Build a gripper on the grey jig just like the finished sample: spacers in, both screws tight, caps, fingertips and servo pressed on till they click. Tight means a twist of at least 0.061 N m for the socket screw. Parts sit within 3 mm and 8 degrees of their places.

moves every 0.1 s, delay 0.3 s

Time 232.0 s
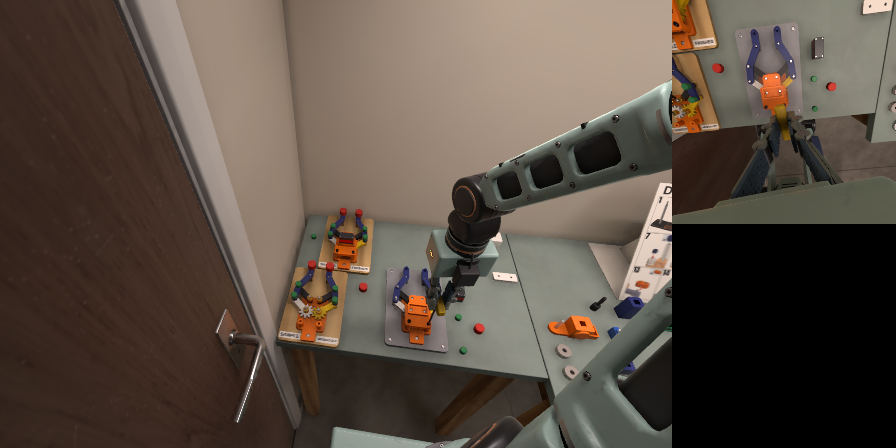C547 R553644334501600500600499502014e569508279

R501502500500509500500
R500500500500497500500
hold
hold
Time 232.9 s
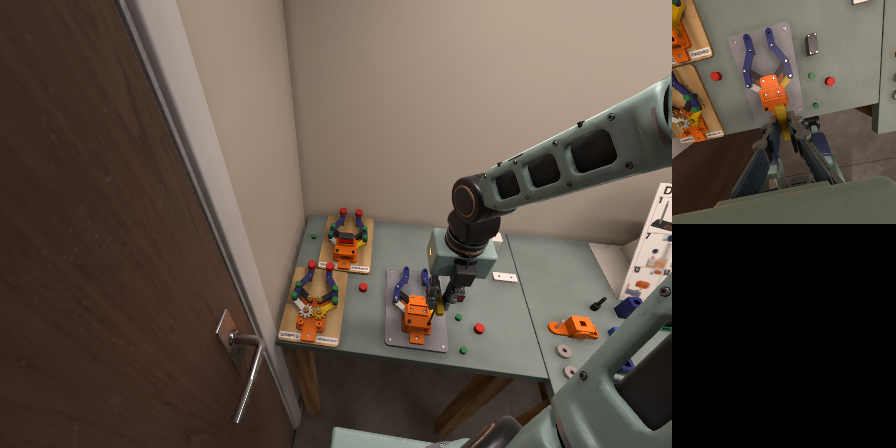C547 R553644334501600500600499492014e567508279

R500497500
hold
R500499500
hold
hold
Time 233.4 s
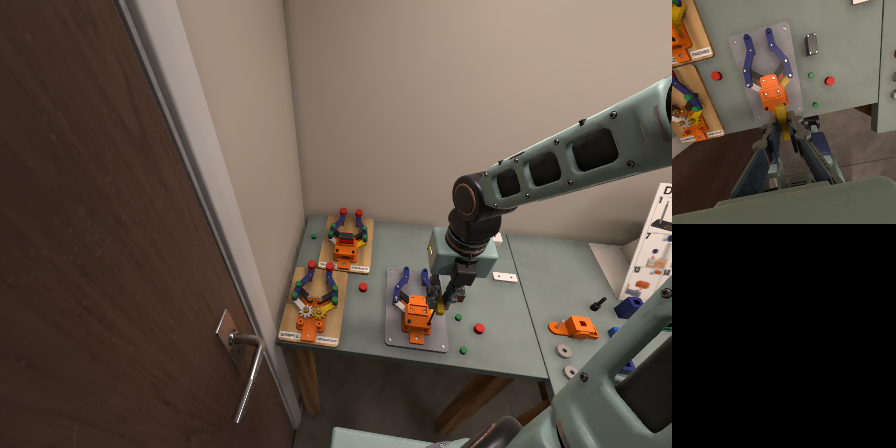C547 R553643334501600500600499492014e567507278

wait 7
R500500501
hold
R501500501
hold
hold
hold
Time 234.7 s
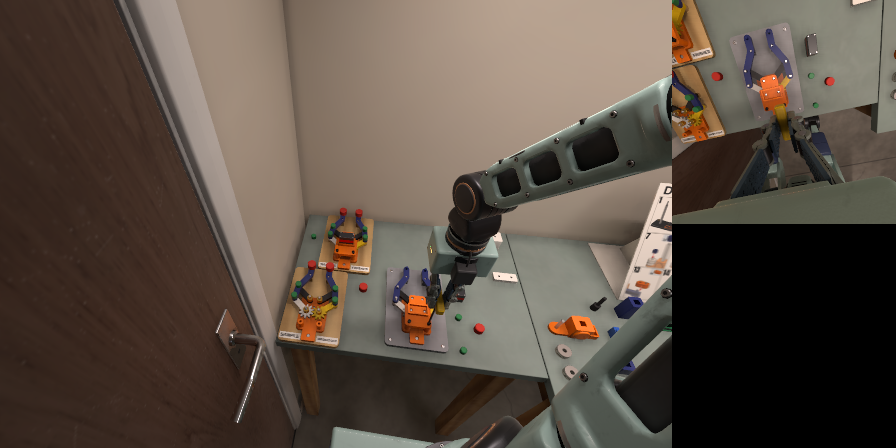C547 R553643335500600500600500492014e567507278

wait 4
R500501500
R500502500
R500502500
R500502500
R500502500
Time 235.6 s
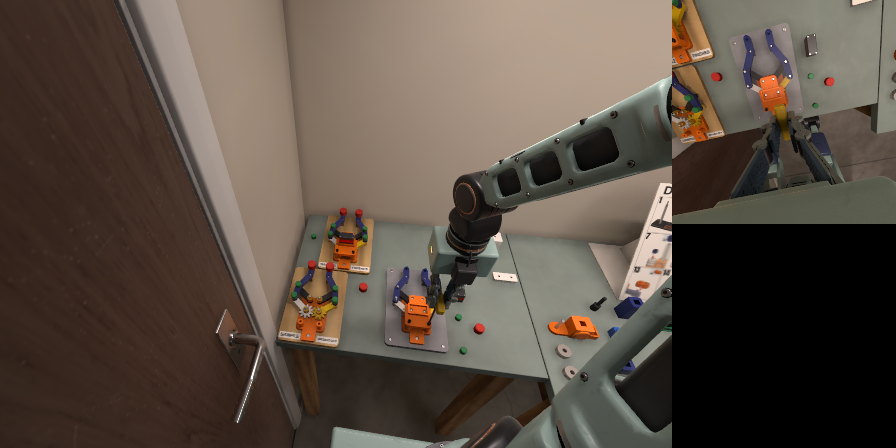C547 R554644335500600500600500492014e567507279

R500502500
R500502500
hold
R500502500
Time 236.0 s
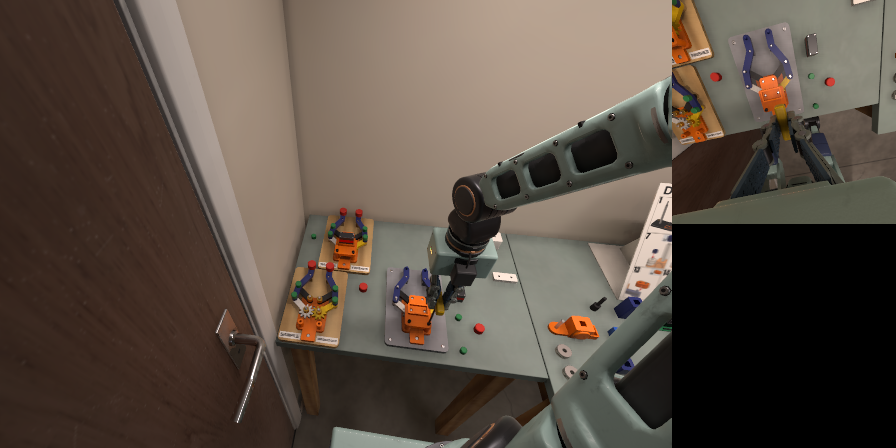C547 R554645335501600500600499492014e568508279

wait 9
R500501500
hold
R500500500
R500500500500501500500
R500500500500503500500
R500501500500505500500
R500501500500506500500
R500501500500506500500
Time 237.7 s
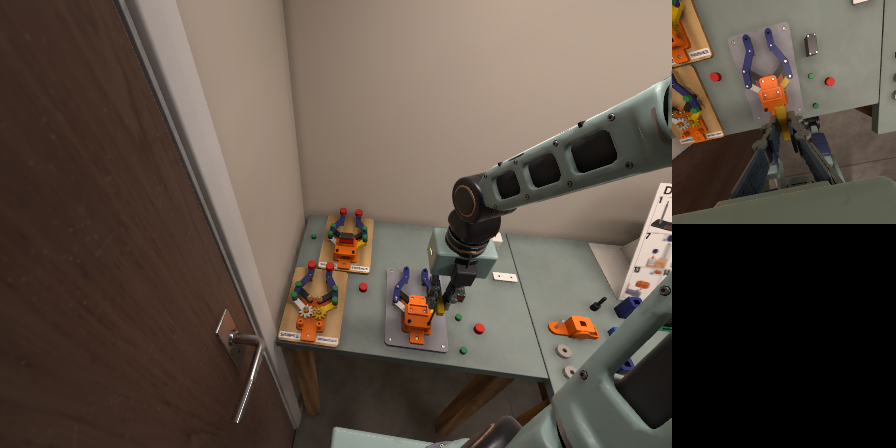C547 R554645335501600500600499491014e568508279

R500500500500506500500
R500500500500506500500
R500500500500506500500
R500501500500506500500
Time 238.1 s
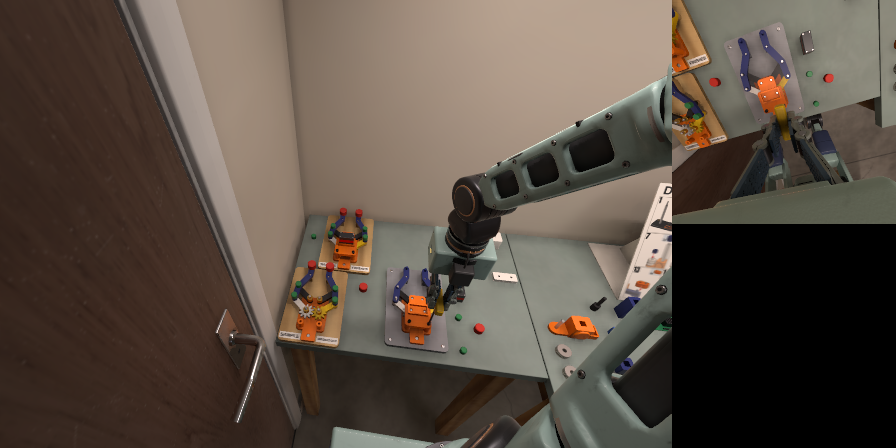C547 R554645335501600499599499483014e567508280

R500501500500505500500
R500501500500505500500
R500500500500506500500
R500500500500506500500
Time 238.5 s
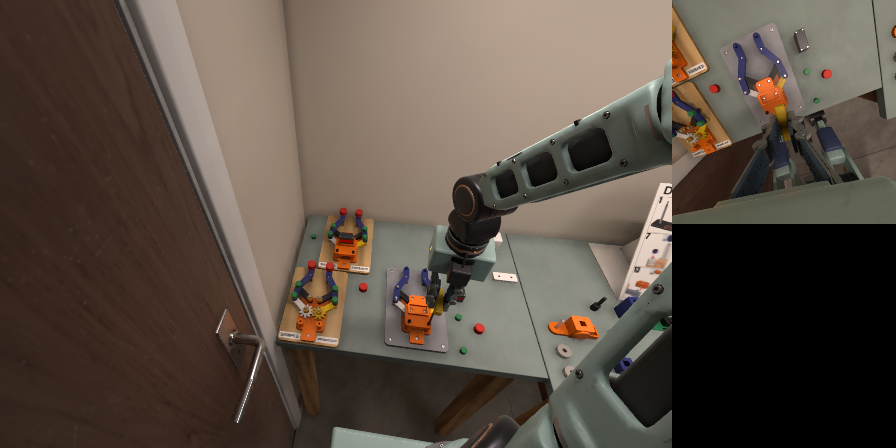C547 R554645335500600499597499475014e566507280

R500500500500506500500
R500501500500506500500
R500501500500506500500
R500501500500505500500
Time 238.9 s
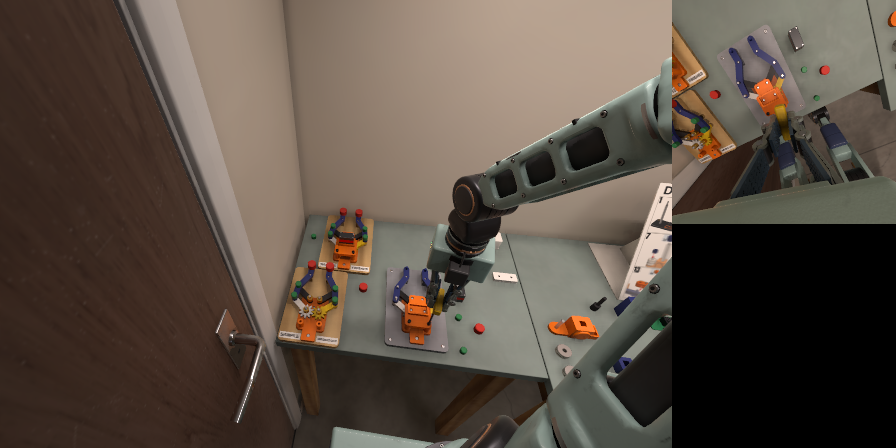C547 R554645335500600499594499466014e565507280

R500500500500505500500
R500500500500506500500
R500501500500506500500
R500501500500506500500
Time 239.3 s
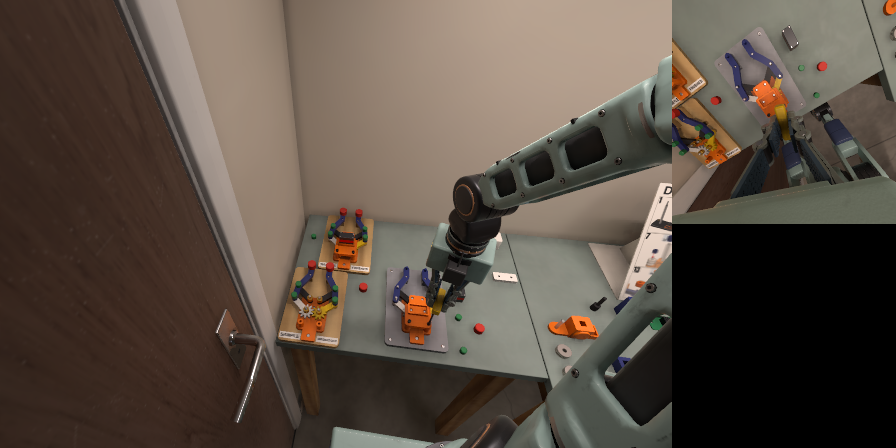C547 R554645335500600499591500458014e565507280

R500500500500506500500
R500500500500505500500
R500500500500505500500
R500500500500506500500
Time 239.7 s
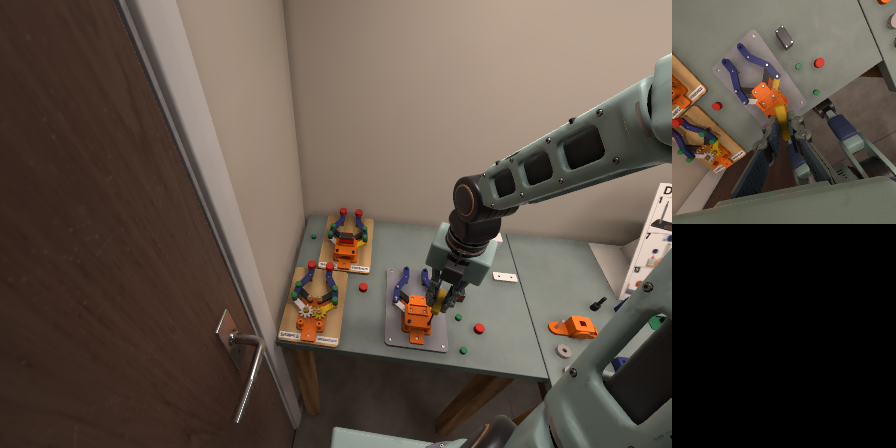C547 R554645335500600499587500450014e564507280

R500500500500506500500
R500500500500506500500
R500501500500506500500
R500500500500498500500
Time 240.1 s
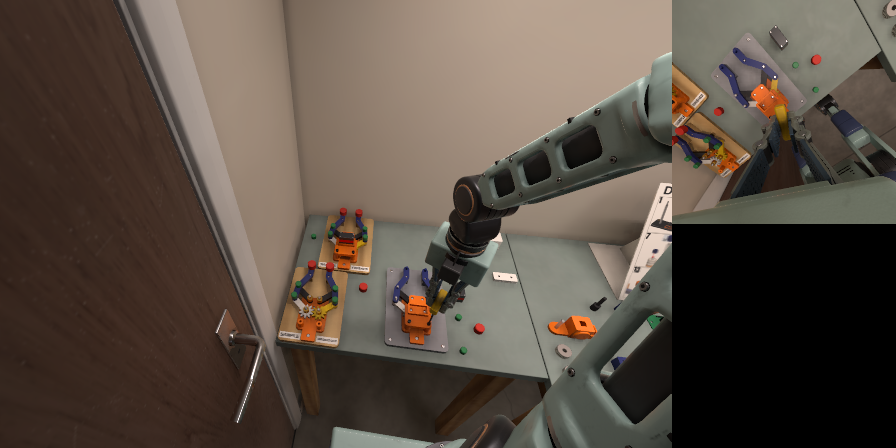C547 R554645335500600499583500444014e563507280

hold
hold
hold
hold
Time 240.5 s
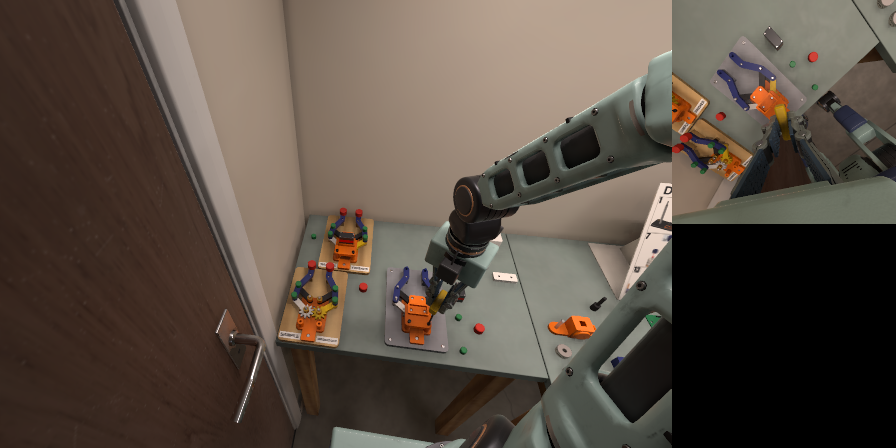C547 R554645335500600500578500438014e563507280

hold
R500501500
R500502500
R500502500
R500502500
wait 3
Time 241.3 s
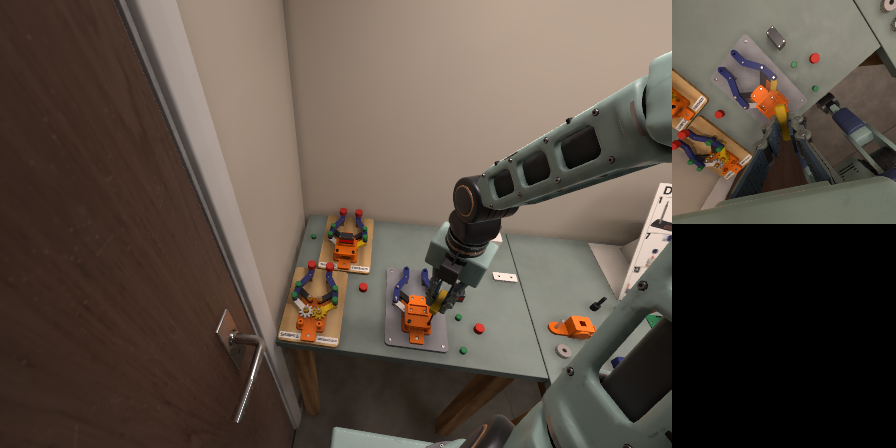C547 R554645335500600499581500441014e563507281

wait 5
R500503500
hold
hold
R500503500500503500500
R500503500500510500500
R500504500500516500500
R500503500500518500500
R500503499500518500500
R500503499500518500500
